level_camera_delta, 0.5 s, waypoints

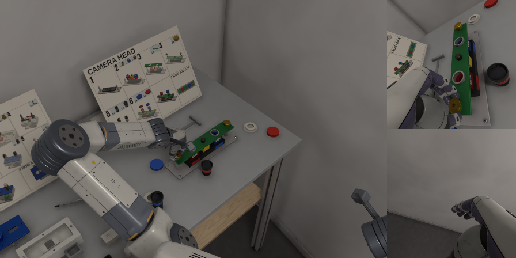R 437 823 398, 0 100 0, 95 0 30, 96, tips 15 -12 123, 21 106 124, 4 106 125, -13 107 122, -28 104 102. L -51 1017 871, -1 100 0, -40 0 -92, 18, tips 14 -30 124, 24 -63 126, 6 -62 125, -10 -42 57, -22 -42 51. Base. Camera 1097, 0 72 70, 100 0 0

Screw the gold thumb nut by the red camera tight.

R501500499 L502500499499573500485t504487496i498513496m500506498r500499499l500500500 B500500500
